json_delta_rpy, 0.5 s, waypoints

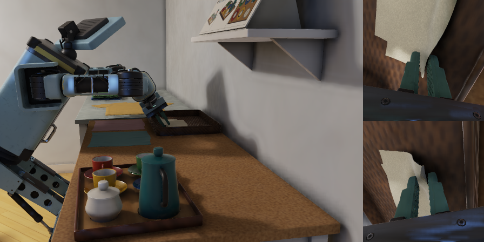R 578 -56 31, 53 0 -85, -85 0 -53, 15. L 579 137 31, 53 0 -85, -85 0 -53, 12. Base. Camera 336 -1682 378, 19 96 -20, 98 -19 0

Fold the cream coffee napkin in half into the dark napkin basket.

{"right": {"position": {"x": -2.2, "y": -0.2, "z": 4.1}, "rotation": {"roll": 0.2, "pitch": 0.8, "yaw": 0.1}, "grip": 0.17}, "left": {"position": {"x": -2.1, "y": -0.2, "z": 3.1}, "rotation": {"roll": 0.0, "pitch": 0.9, "yaw": 0.0}, "grip": 0.17}, "base": {"forward": 0.1, "left": 0.3, "turn_left": 0.0}}
